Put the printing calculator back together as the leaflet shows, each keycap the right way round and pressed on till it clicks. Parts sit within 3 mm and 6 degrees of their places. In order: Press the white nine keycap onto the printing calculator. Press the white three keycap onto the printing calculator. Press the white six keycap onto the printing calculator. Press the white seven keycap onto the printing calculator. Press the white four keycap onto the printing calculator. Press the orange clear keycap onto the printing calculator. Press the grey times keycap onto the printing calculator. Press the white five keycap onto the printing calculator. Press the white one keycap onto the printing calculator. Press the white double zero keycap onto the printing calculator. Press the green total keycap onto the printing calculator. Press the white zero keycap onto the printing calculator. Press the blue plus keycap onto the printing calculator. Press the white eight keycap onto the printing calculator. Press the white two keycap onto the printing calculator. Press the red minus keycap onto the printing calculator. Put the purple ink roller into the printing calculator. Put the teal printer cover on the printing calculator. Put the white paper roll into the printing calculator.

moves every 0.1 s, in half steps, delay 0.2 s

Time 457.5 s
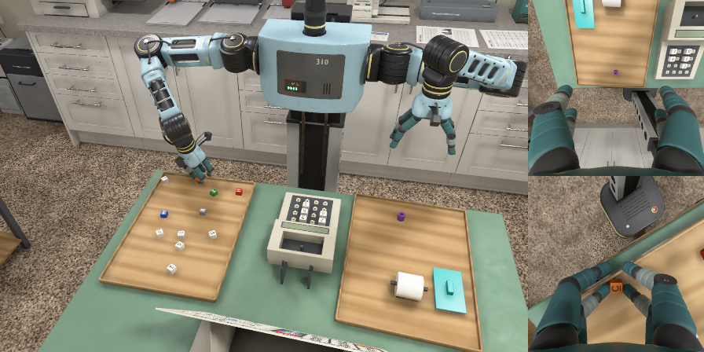C541 R443724504516597517573499432010t519488631i519514631m481517631r481484631e408645562 L593657451500600501402500522111t519566631i519434631m481434631r481566631e649636490

Rt500505500i500495500
Rt500504500i500495500m500500501
Ri500495500m500500501
Rt500503498i500495497m500495498r500505498
Rt500506496i500490494m500489495r500511496
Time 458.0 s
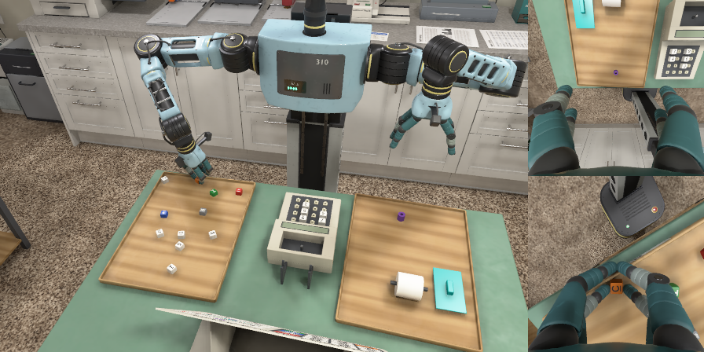C541 R443724504516597517573500432000t519494632i519508632m481518632r481484631e408645562 L593657451500600501402500522111t519566631i519434631m481434631r481566631e649636490

Rt500510495i500485492m500483493r500516494
Rt500509495i500485492r500516494
hold
hold
R502496501i500486493
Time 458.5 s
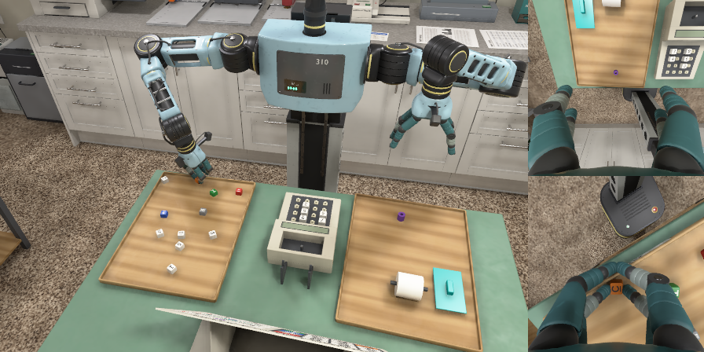C541 R443724505516597517573500432000t519496630i519507630m481516630r481486630e408645562 L593657451500600501402500522111t519566631i519434631m481434631r481566631e649636490

R502494501
R502486501
R502478501
R499468502500496500500
R498460503500490500500
R502454504500480500500
